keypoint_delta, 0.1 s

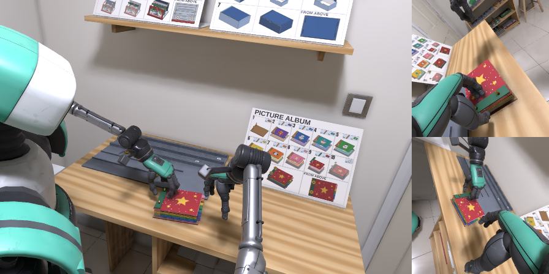R 69 512 615, 0 100 -2, -39 2 92, 86, tips 16 -4 124, 24 97 126, 6 97 125, -10 41 66, -21 39 60. L -101 626 786, 5 100 -1, -99 5 17, 34, tips 15 -22 124, 23 -71 125, 7 -72 125, -10 -39 65, -22 -39 59. Base. Camera 679, 3 45 89, 100 -8 0

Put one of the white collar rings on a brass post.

R500500500498500504502500496t500500500i500500500m500500500r500500500l501500500 L500494500496501501505501500t500500500i500500500m500500500r500499501l500500500 B500500500
